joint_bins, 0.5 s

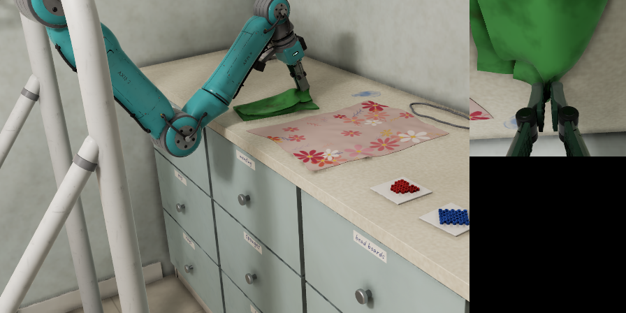R joints -7 28 106 -1 -112 6, 941 71 50, 36 2 -93, 0 100 2, 5. Camera 35 -1389 600, 39 83 -40, 89 -46 -9

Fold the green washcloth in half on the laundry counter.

143 136 138 130 127 175 0
